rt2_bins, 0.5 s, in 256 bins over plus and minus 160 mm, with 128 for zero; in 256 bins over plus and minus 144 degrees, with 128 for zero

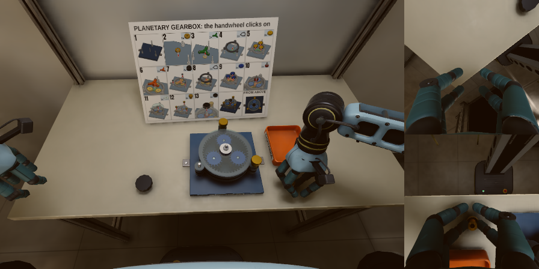R 294 -250 34, -37 0 -93, 0 100 0, 6, tips 18 -13 130, 19 9 129, -19 16 131, -19 -13 131. L 289 370 134, 0 0 -100, -65 -76 0, 28, tips 19 22 131, 19 -23 131, -19 -22 131, -19 21 131. Base. Head -1 56. Camera 124 -1 537, 56 -1 -83, -2 -100 0

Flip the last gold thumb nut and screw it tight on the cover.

0 128 128 128 128 128 128 255 128 132 127 128 122 125 128 122 126 128 134 125 128 128 128 128 128 128 190 128 128 128 128 128 128 128 128 128 128 128 128 128 128 128 128 128
